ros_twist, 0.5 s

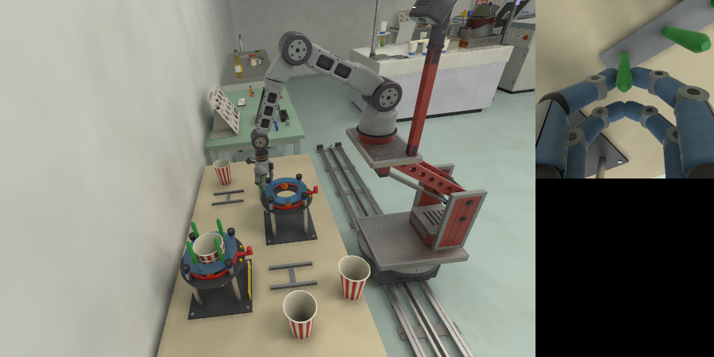R 768 48 74, 1 0 -100, -50 -87 -1, 6, tips 18 -11 145, 18 11 145, -18 5 143, -18 -5 143. Base. Camera 739 1102 830, 1 -83 -56, -99 6 -11

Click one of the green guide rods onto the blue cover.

twist: {linear: {x: 0.000, y: 0.000, z: -0.001}, angular: {x: 0.00, y: 0.00, z: 0.00}}
gripper: {position: 0.000}
thumb: {thumb_x: 0.000, thumb_y: -0.025, thumb_z: 0.012}
index: {index_x: 0.000, index_y: 0.037, index_z: 0.022}
middle: {middle_x: 0.000, middle_y: 0.030, middle_z: 0.019}
ring: {ring_x: 0.000, ring_y: -0.031, ring_z: 0.019}
cmd_vel: {linear: {x: 0.000, y: 0.000}, angular: {z: 0.000}}
